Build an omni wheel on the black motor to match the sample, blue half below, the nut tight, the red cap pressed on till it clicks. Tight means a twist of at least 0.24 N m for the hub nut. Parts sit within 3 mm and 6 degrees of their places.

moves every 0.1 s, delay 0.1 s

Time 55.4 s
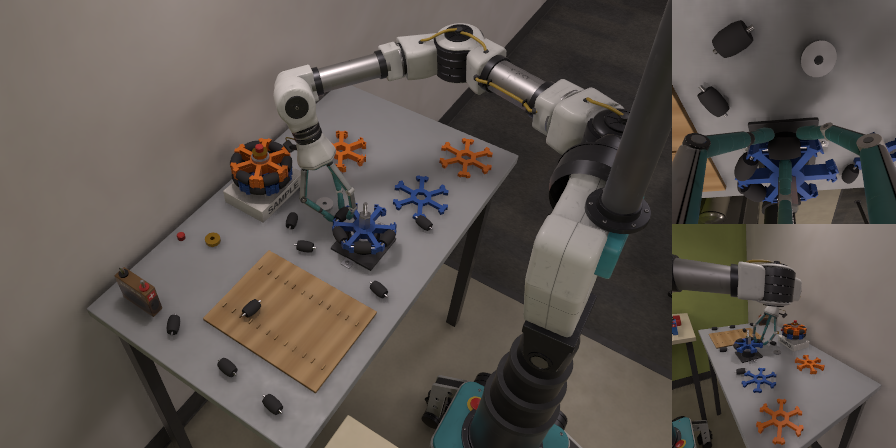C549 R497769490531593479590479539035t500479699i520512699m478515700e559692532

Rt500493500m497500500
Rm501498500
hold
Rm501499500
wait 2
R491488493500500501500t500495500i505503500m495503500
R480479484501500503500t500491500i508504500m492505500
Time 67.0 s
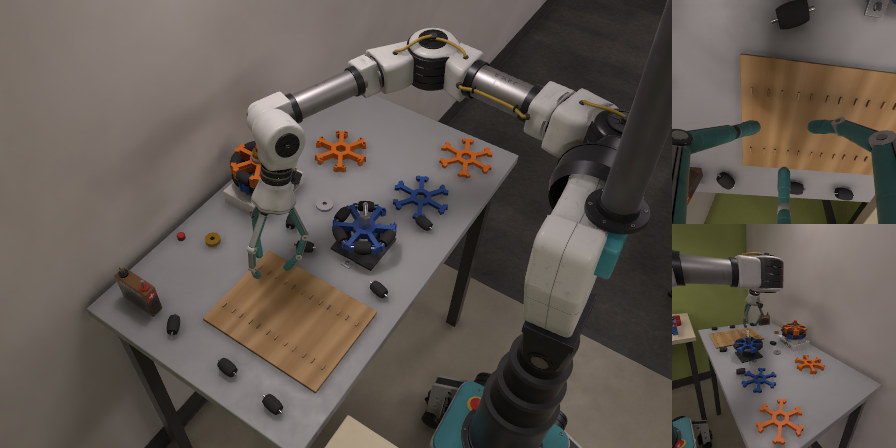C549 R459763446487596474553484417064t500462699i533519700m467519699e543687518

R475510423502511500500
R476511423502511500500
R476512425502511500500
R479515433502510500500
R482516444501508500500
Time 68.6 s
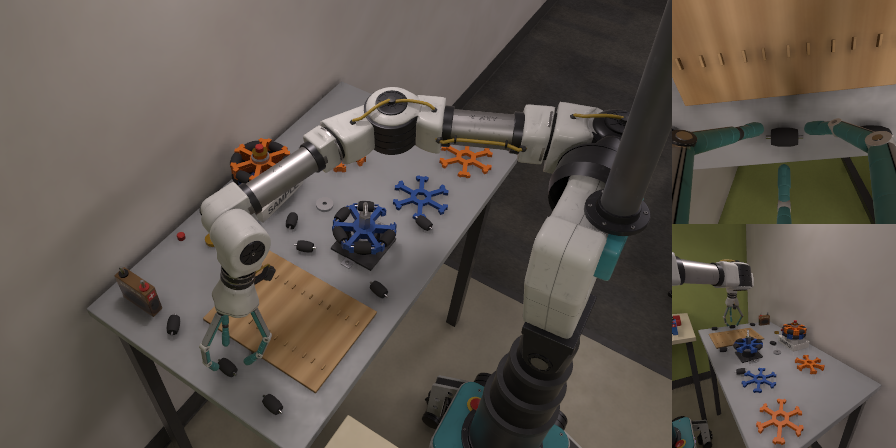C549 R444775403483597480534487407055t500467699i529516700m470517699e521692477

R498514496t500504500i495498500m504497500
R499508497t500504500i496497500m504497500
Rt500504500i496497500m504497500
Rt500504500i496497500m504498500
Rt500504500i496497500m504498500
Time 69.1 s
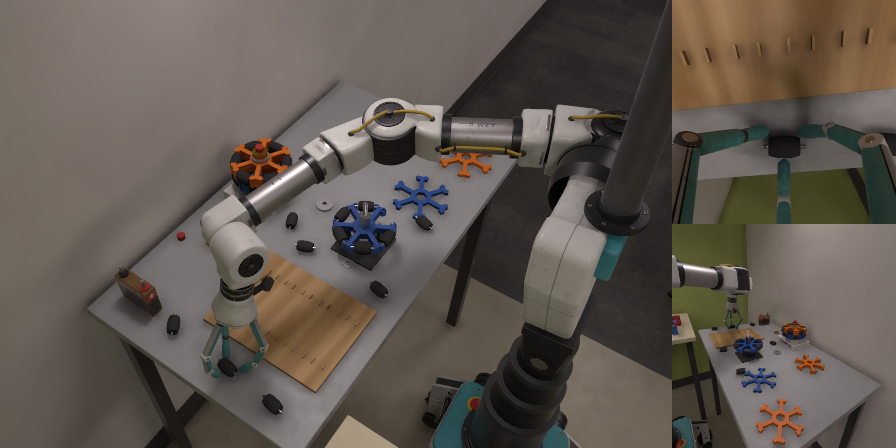C549 R443781402483597480534487407040t500473699i522513700m476513699e521695474

Rt500504500i496498500m504498500
Rt500504500i496498500m504498500
Rt500504500i499500500m500501500
Rt500504500
Rt500502499i495497498m505497498
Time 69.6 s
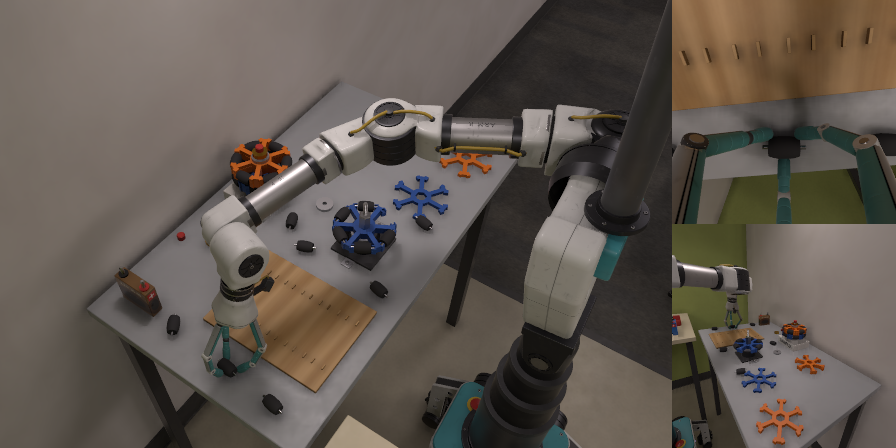C549 R443781402483597480534487407031t500479699i518510700m480512700e521695474

Rt500504498i489494496m512492496
hold
Rt500505499i491497498m510494498
Ri492499499m510496498
hold
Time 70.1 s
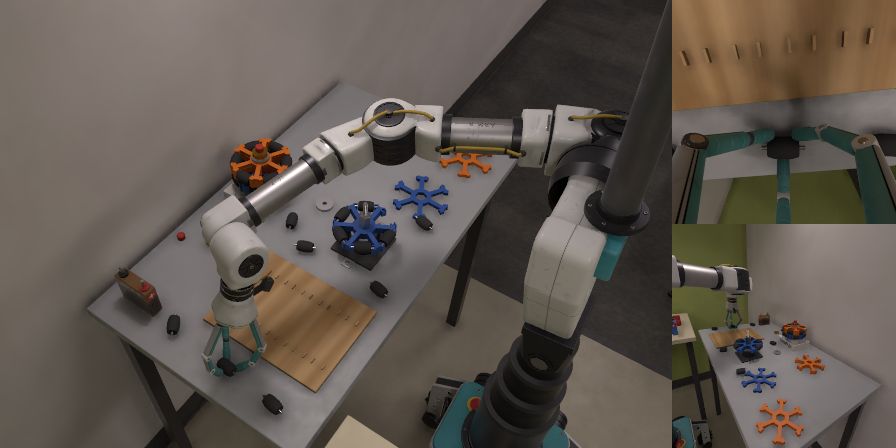C549 R443781402483597480534487407027t500480699i516508699m480511699e521695474

hold
Ri492498497m510495497
hold
hold
R505487504
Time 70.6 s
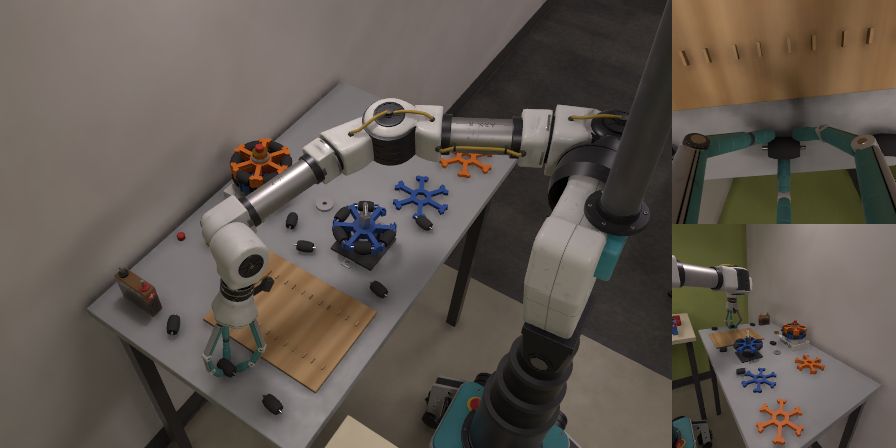C549 R443781402483597480534487407027t500481699i516509699m480511699e521695474

R512474510500501500500
R526464525499503501500i491499498
R540462539499505501500
R552465552498507501500
R558468557498507501500
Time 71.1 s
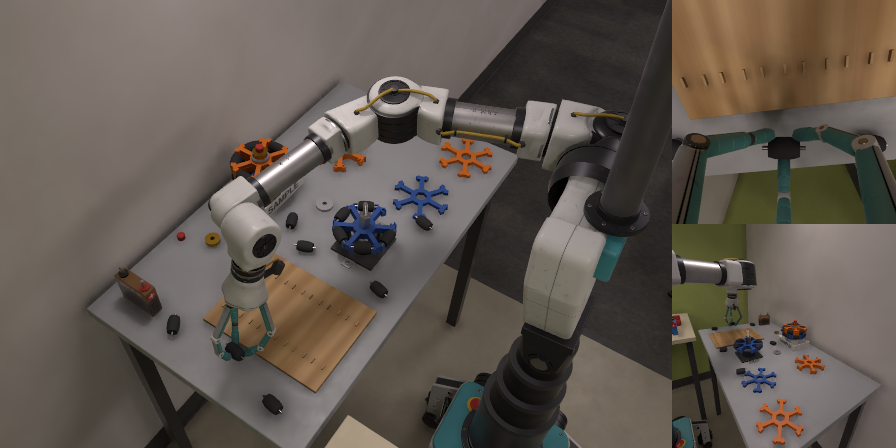C549 R449772408481596481531487406027t500481699i516509699m480511700e524688486

R561471559498508501500
R561472559499508500500e551474570
R560472558499508500500e555477564
R560472558499508500500e561478560
R560473557498508500500e567483557
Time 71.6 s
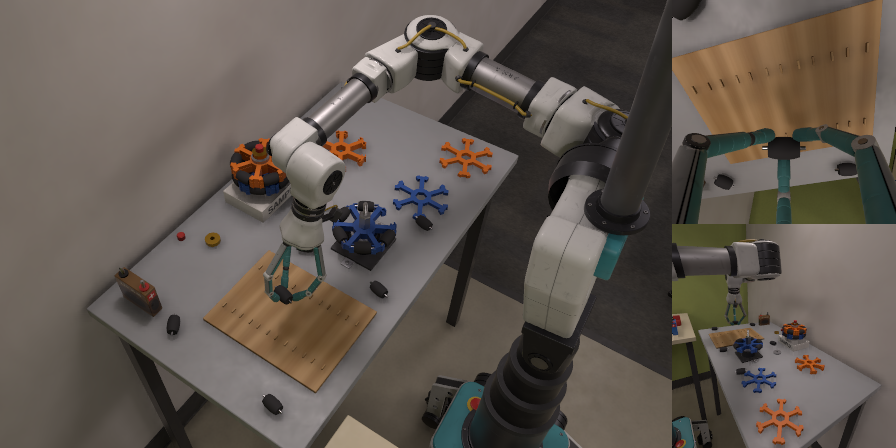C549 R473760433476595481521485403027t500481699i516509699m480512700e543676517

R560473558498508500500
R560473558499508500500
R559472558499507501500t500503499i492500498m510494497
R560472557499507501500
R560475557499508501500e596501532
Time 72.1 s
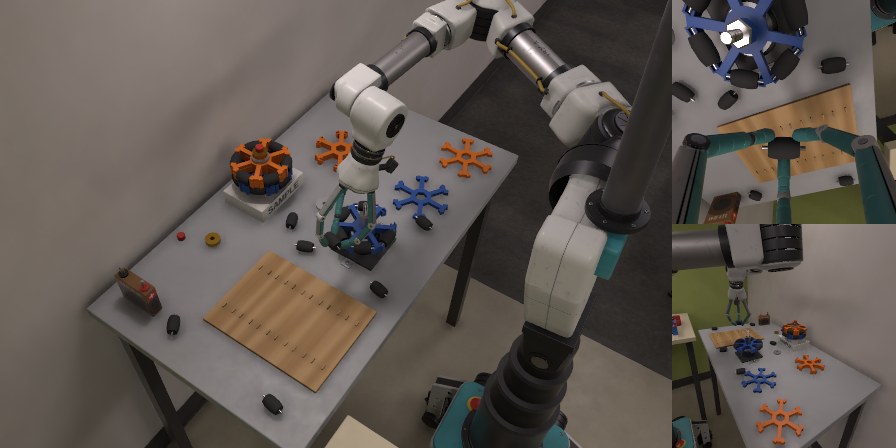C549 R497749458472594481510483402027t500481699i516509699m480511700e573670539

R560483558499508501500e600507525
R558495556499508500500e599514516
R549522547499508500500e585524509
R536546534499507501500
R521559518500506501500
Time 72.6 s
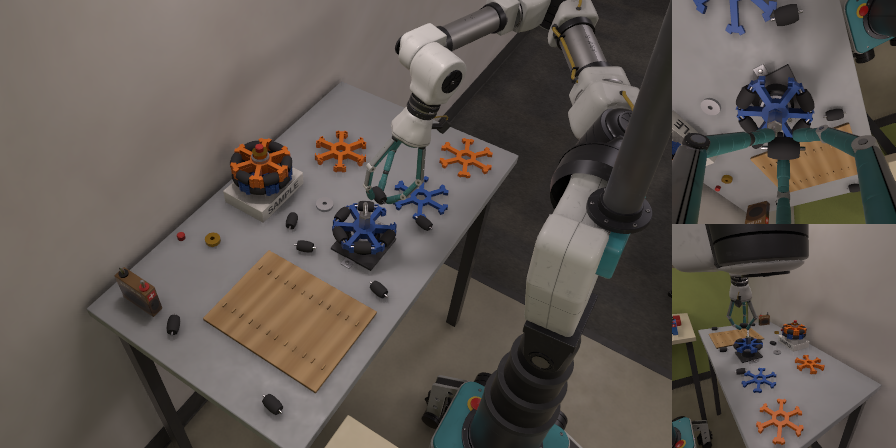C549 R521744482468593482499481402027t500481699i515509699m480511700e613674549

R510556507500504500500
R503537501i493499498m511495496
hold
R500504498501501500500
hold
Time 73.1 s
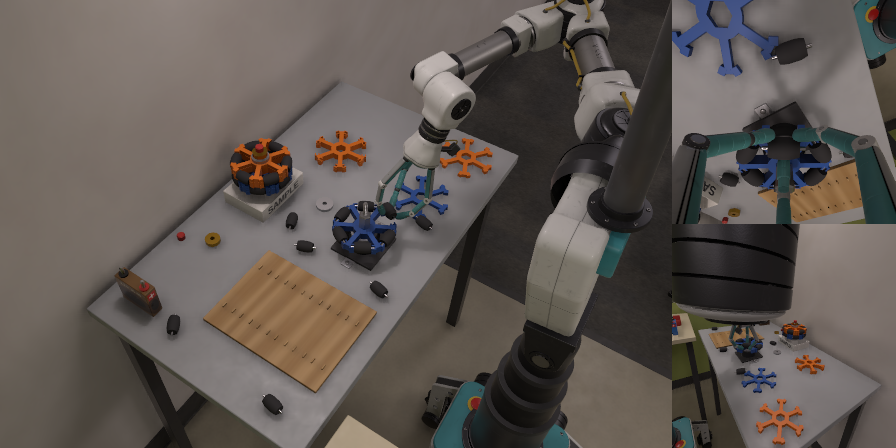C549 R526764487466593484494480402027t500481699i516509699m480511699e621683550

R500499498
hold
hold
R501501499501499500500
R501502499
R501503499
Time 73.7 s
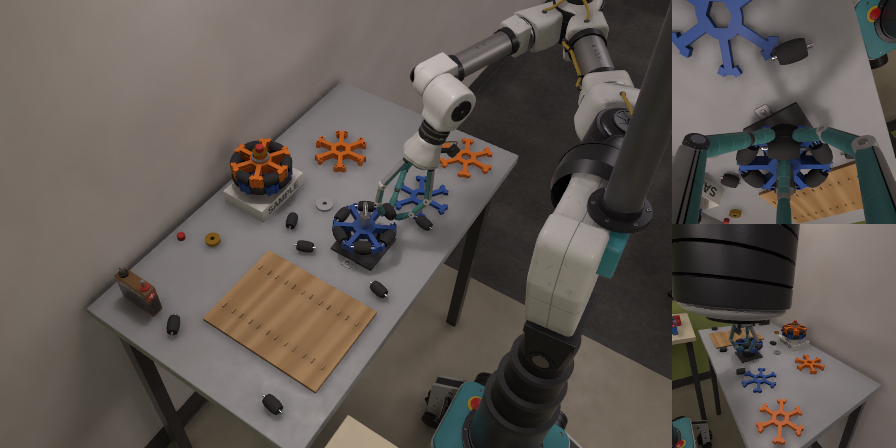C549 R526764487466593485493481402027t500481699i516509699m480511699e621683550

R500503499500499501500
R500504499
R500504499
R500505498
R500505498
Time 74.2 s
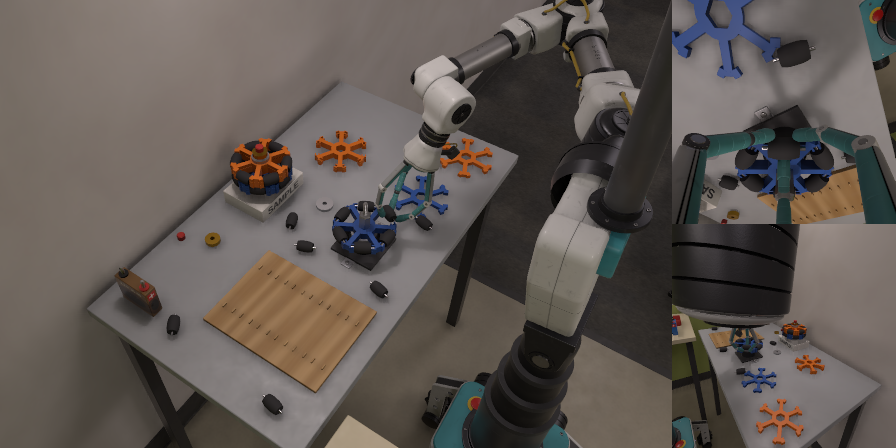C549 R526766488466593484495481402027t500481699i516509699m480511699e621684550

R500506498
R501506499
R501505499
R501503499
Rm511495497
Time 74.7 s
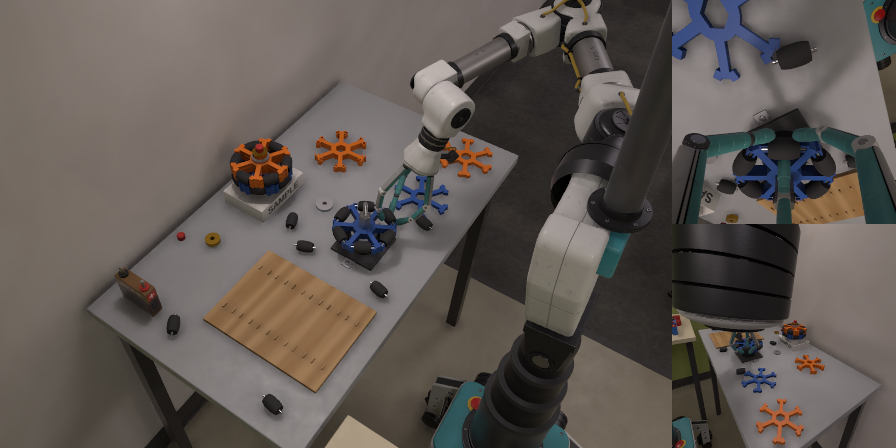C549 R526768487466593484495481402027t500481698i516509699m480512699e621685550

hold
hold
Rt500502500i494500499m508496498
Rt500501500i498500500m503499500
Rt500499500i501500500m499500500
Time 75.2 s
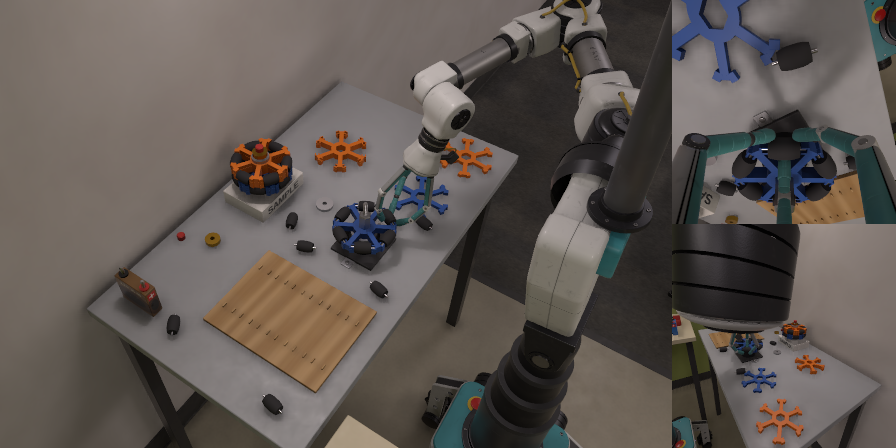C549 R526769487466593484495481402027t500482698i515509699m480512699e621685550

Rt500498500i501501500m499501500
Rt500498500i502501500m499501500
Rt500497500i502502500m499501500
Rt500494500i506504500m496502500
Rt500493500i507504500m495503500
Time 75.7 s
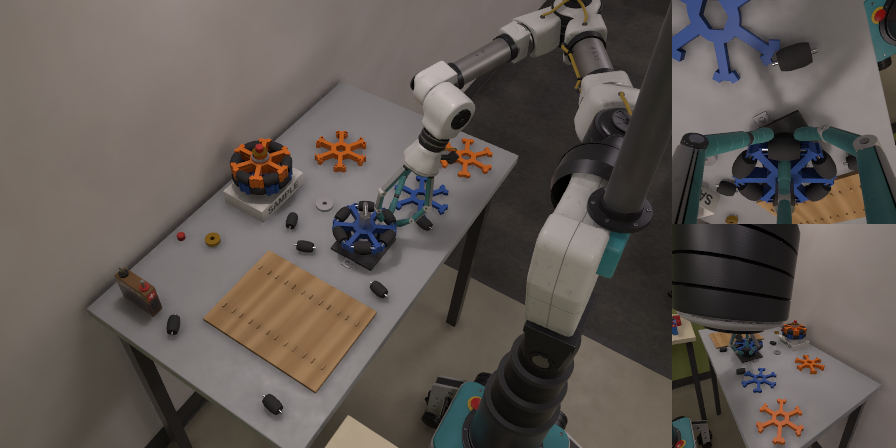C549 R526769488466593484495481402033t500479699i518510699m477514700e621685550

Rt500494501i506503500m497501500
Rm500499500
Rm501499500
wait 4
R500499498
hold
hold
R506486503501500498500t500494500i505503500m496503500
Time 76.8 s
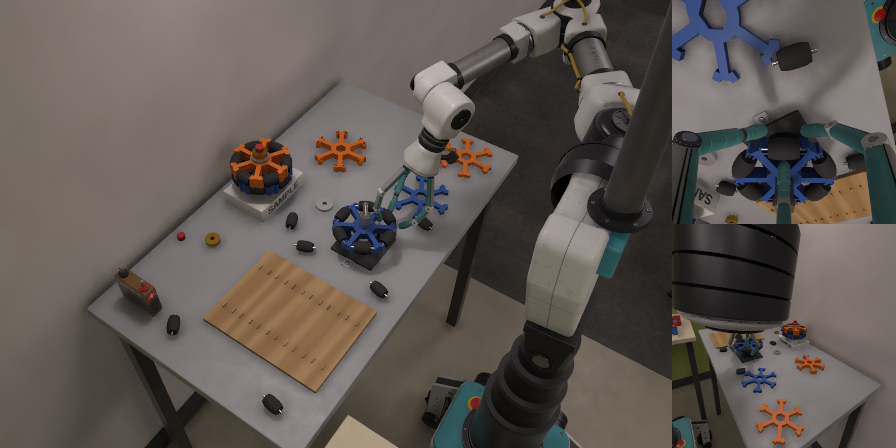C549 R526769487466593484495481402046t500471700i525515699m474515700e621685550

R514476510502501496500t500489500i510506500m491505500e518489498
R524475526505502491500t500484500i514508500m487508500
R531486540507502485500t500484500i515508500m485509500
R534502552508503480500t500483500i515509500m485509500
R533514556509503478500t500483500i515509500m485509500
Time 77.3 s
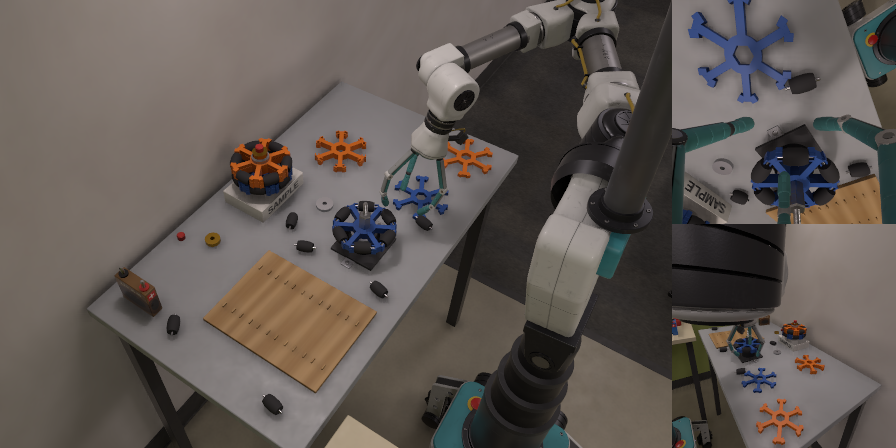C549 R534763497476597490491488401084t500451700i542524699m458524700e626682550

R530523550508503480500t500483500i515509500m485508500
R524525541507502484500t500483500i515508500m485509500e498502500
R515519526505501489500t500484500i515508500m485509500
Rt500484500i515509500m485509500
R503502503t500485500i514508500m486508500
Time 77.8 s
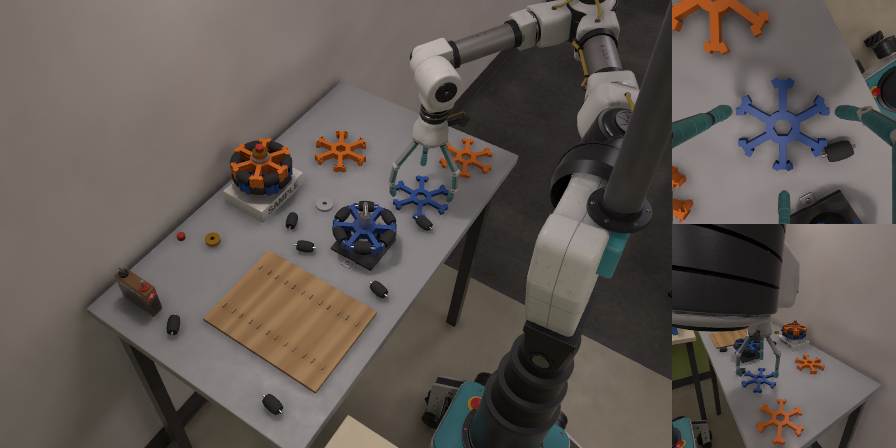C549 R546772516499600499487499401140t500423700i566538700m434539700e627682549

hold
hold
hold
R499506498t500504500i496498500m503498500
R499514498
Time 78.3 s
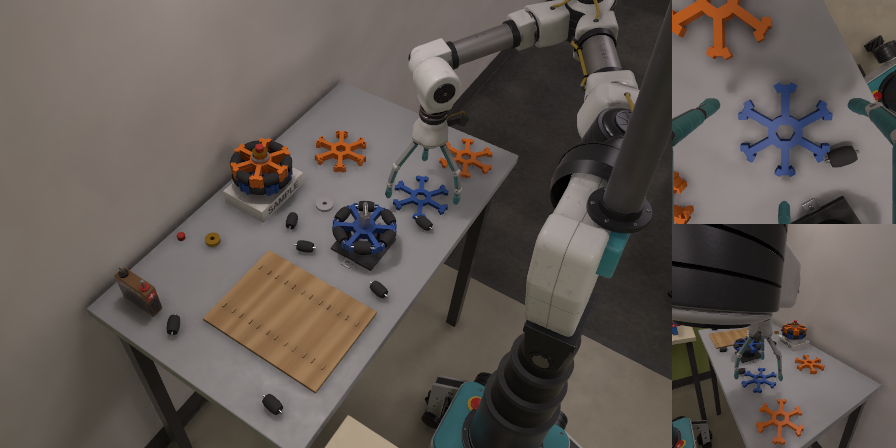C549 R547772517500600500487500401166t500411700i577545700m423545700e627682550

R500521498t500504500i496498500
R500523499t500504500i496498500m503498500
R500520498i496498500
R500514499t500504500i496498500
R500508499t500503499i497498499m502498499
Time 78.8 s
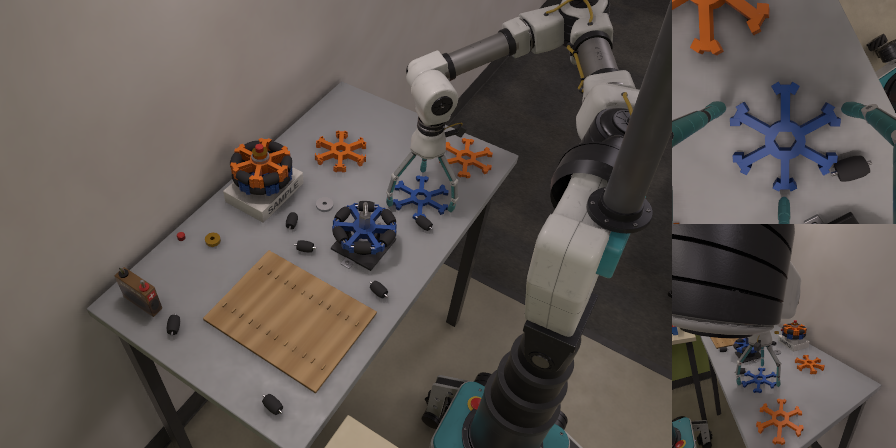C549 R546781517501600500487500401151t500418700i570541700m428542700e625685550

Rt500503499i497498499m502499499
Rt500504500i496497500m503498500
Rt500506500i495497500m504498500
Rt500506500i494497500m504498500
Rt500505500i495497500m504498500
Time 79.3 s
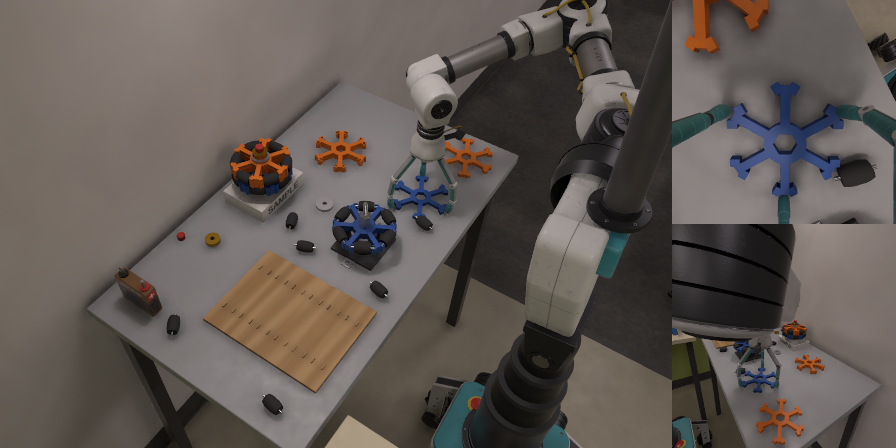C549 R546782517500600500487500401138t500426699i564537699m433539700e625685550

Rt500506500i495497500m504498500
Rt500502500i498498500m501499500
Rt500506501i492495501m507496501
Rt500510501i485491502m513492502
Rt500513501i482489501m516490502
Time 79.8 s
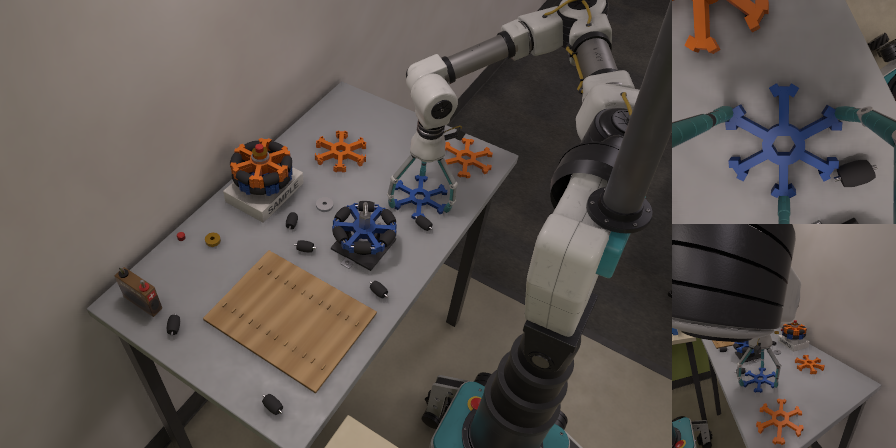C549 R546782517500600500487500401132t500429699i561536699m435538700e625685550

R500490498i483490501m516491502
R500477498
R497459496500497501500
R494442491500492500500e502482499
R486433484500487500500e491476500
R477431475500484500500
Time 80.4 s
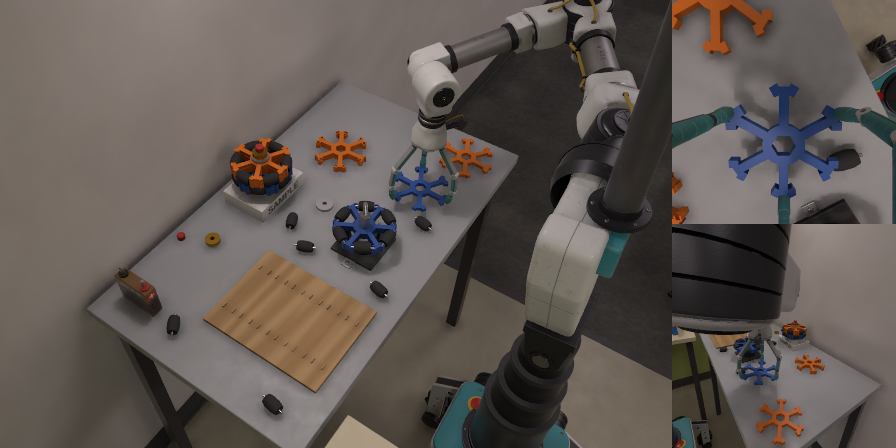C549 R546772516500600500490500401131t500429699i561536699m435537700e626682550

R467436466500483500500
R460442458500483499500
R455448453500484499500
R453452451500484500500e436470488
R452461449500484500500
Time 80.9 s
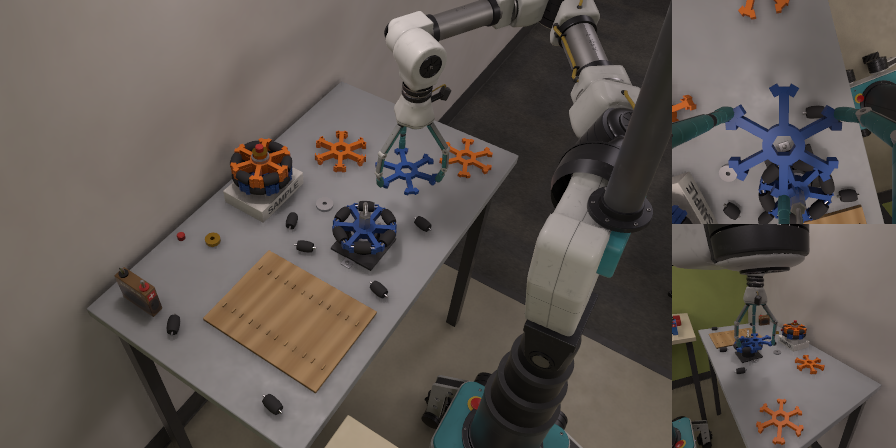C549 R532746503500600500513500401131t500429699i560536699m435537700e607671549

R450472447500483500500
R456498452500483500500
R466529464500484501500
R480550478499487501500
R491554490e485525499
